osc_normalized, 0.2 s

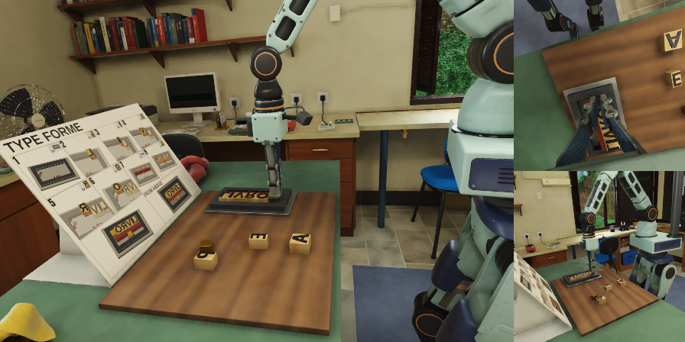R 465 113 943, 0 0 -100, -16 99 0, 7. Base. Camera 188 792 1241, 40 -85 -33, -91 -40 -9

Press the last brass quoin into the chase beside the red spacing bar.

[0.001, 0.006, 0.036, 0.000, 0.000, 0.000, 0.88, 0.000, 0.000, 0.000]
